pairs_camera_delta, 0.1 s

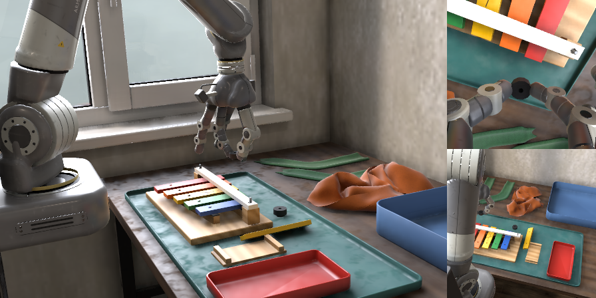R 26 1 1294, 5 97 26, -64 -16 75, 21, tips 0 -24 175, 30 95 177, 0 20 178, -30 96 176. Camera 1197, -5 -97 -25

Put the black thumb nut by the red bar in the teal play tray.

position x=+11 y=+1 z=-3 rotation rx=+0.4 ry=+8.2 rz=+2.1 grip=-15 thumb thumb_x=+0 thumb_y=+18 thumb_z=-7 index index_x=+0 index_y=+0 index_z=+0 middle middle_x=+0 middle_y=-28 middle_z=-13 ring ring_x=+0 ring_y=+0 ring_z=+0
